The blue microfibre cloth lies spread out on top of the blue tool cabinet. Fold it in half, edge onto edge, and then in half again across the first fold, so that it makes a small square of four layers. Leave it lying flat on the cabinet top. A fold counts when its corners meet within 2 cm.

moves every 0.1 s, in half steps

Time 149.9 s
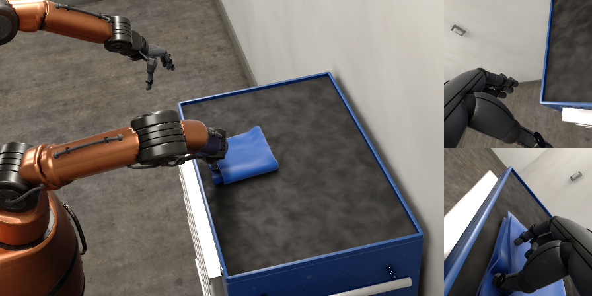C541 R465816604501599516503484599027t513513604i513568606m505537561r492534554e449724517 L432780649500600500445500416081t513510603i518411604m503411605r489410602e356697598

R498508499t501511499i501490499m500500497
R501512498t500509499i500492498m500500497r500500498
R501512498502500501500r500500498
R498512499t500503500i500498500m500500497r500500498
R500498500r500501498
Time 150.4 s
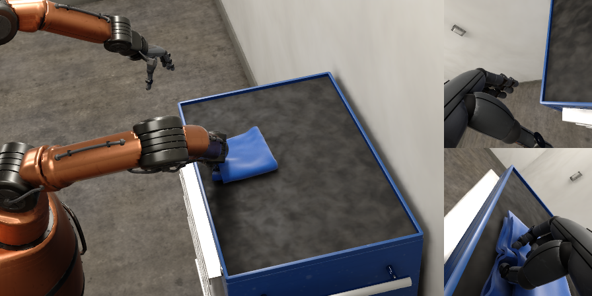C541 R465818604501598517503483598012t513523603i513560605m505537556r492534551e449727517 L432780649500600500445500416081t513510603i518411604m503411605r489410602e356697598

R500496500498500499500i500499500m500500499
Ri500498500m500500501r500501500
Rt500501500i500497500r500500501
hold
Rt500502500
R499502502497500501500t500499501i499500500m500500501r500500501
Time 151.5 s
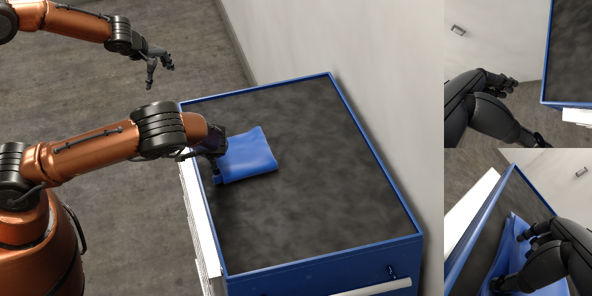C541 R465818605500599512503488599044t512502605i512581605m505536561r492534555e448723522 L432780650500600500445500416081t513510603i518411604m503411605r489410602e356697598

Rt501485497i501509498
Rt501489498i501505499
R500502500
Rt501496499i500499500
Rt501499500i500498501
Rt500501500i499497501
Rt500502500i499497501
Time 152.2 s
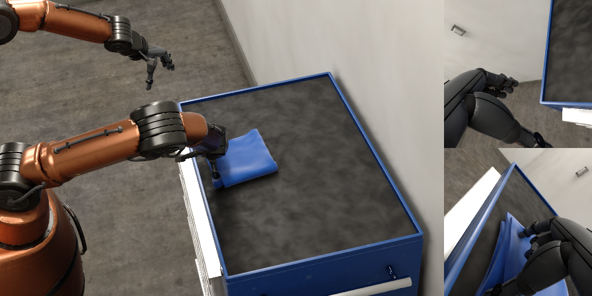C541 R465818605500599512503488599057t513491603i513585605m505537562r492534556e448722522 L432780649500600500445500416081t513510603i518411604m503411605r489410602e356697598

Rt500505501i499495501
Rt500513503i500488502m500500499r500500499
Rt501520503i501483502m500500497r500500497
R500492500t501516502i501487501m500500498r500500498
R500476500t500505500i500498500
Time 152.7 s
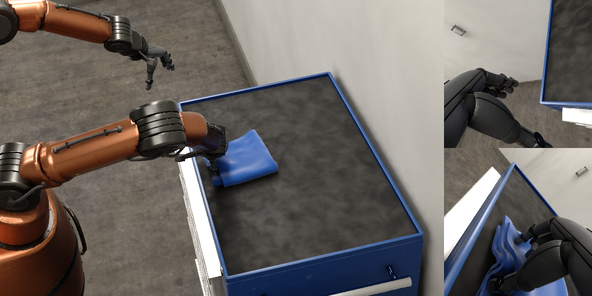C541 R465817605500599512503488599039t513503606i513573607m505537560r492534554e448722522 L432780649500600500445500416081t513510603i518411604m503411605r489410602e356697598

R498460506500502500500t500492499i500510499m500500502r500500502
R497448512500508500500t500488499i500513499
R495456522497516501500t500491499m500500502
R491474537495524502500i500504499
R489488547492530503500
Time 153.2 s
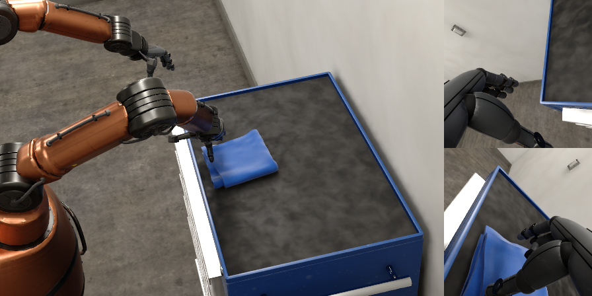C541 R464807609500600510515490598051t513497605i513582606m505537562r492534555e444711528 L432780649500600500445500416081t513510603i518411604m503411605r489410602e356697598

R490490550493532501500t500499500
R490488550493532501500
R490488546491532501500
R491488542493528501500
R492490536496524500500
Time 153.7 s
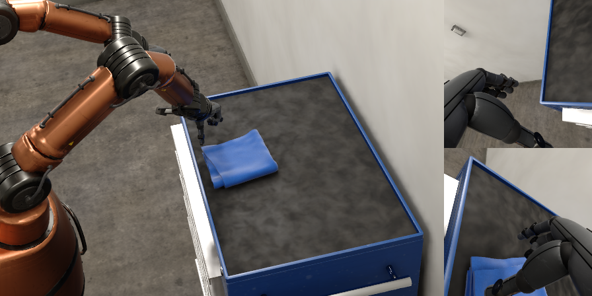C541 R461805622499600502542498591052t513495605i513583605m505537562r492534555e433703549 L432780649500600500445500416081t513510603i518411604m503411605r489410602e356697598

R495494524496516500500
R498496510
R499498502
hold
hold
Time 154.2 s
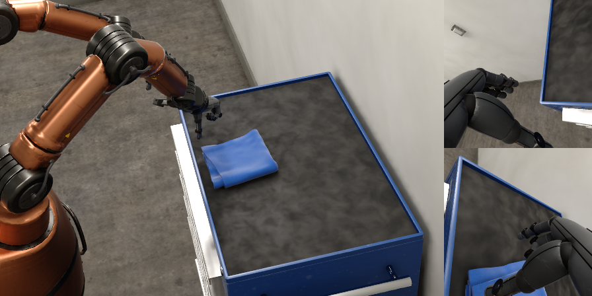C541 R461805625499600500549500587052t513495605i513583605m505537562r492534555e429701556 L432780649500600500445500416081t513510603i518411604m503411605r489410602e356697598

R499502487503492499500t500503501i500496501
R501504472505480498500t500508501i500491501m500500498r500500499
R504506458505474498500t500502500i500497500m500500501r500501500
R503506456507470499500t500505501i500495501m500500499r500500499
R501506455507468499500t500500499i500500499m500500501r500500501
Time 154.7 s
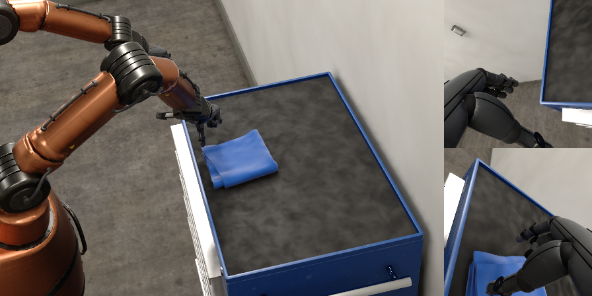C541 R461805619501600503535497594044t513500605i513577606m505537562r492534555e438705541 L432780649500600500445500416081t513510603i518411604m503411605r489410602e356697598

R503504456507468499500t500501499i500498499
R503506456507468499500
R503508456507470499500t500502500i500499500
R505518457507476499500i500496500
R506528459504484500500t500502500i499500500
